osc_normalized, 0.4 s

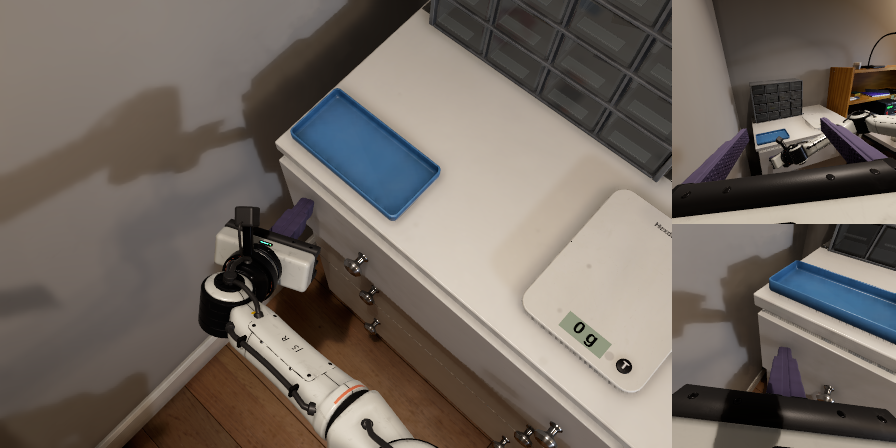R 636 -339 135, 73 -27 -63, -35 -94 0, 0. L 401 -76 529, 46 -87 -17, -87 -48 10, 128. Camera 251 -444 1019, 38 6 -92, -1 -100 -7

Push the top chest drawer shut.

[0.086, -0.088, 0.000, 0.000, 0.000, 0.000, 1.00, 0.000, 0.000, 0.000, 0.000, 0.000, 0.000, -1.00]
